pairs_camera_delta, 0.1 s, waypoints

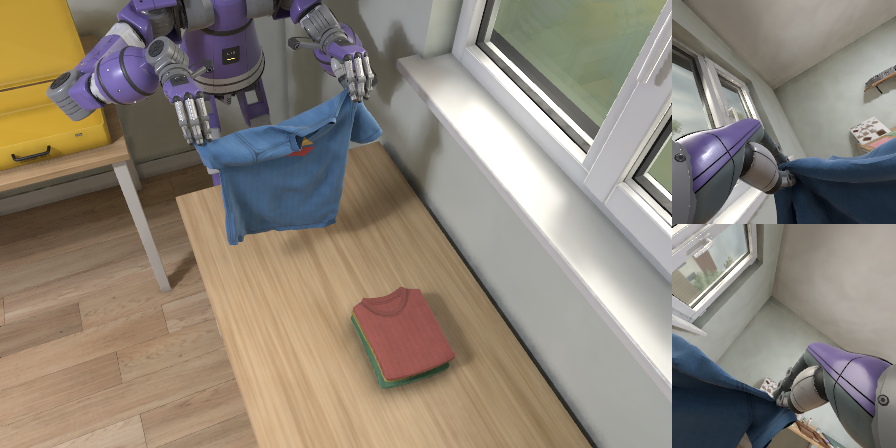R -266 -175 1120, 28 96 9, 29 0 -96, 0, tips 13 45 124, 22 50 126, 3 52 127, -13 47 121. L 40 -275 1204, 23 97 6, -40 4 91, 0, tips 16 -38 125, 21 -52 126, 7 -50 125, -12 -47 122. Base. Camera 2013, 3 -63 -77

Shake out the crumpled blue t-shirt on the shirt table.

R: position x=-3 y=-6 z=+1 rotation rx=+0.4 ry=-0.2 rz=+0.2 thumb thumb_x=+6 thumb_y=+36 thumb_z=-20 index index_x=-4 index_y=-22 index_z=-12 middle middle_x=+2 middle_y=-14 middle_z=-8 ring ring_x=+0 ring_y=+0 ring_z=+0 | L: position x=-3 y=-6 z=+1 rotation rx=-0.3 ry=+0.1 rz=-0.1 thumb thumb_x=+4 thumb_y=-40 thumb_z=-22 index index_x=-2 index_y=+26 index_z=-13 middle middle_x=-2 middle_y=+10 middle_z=-6 | base forward=-65 left=-11 turn_left=+0.0
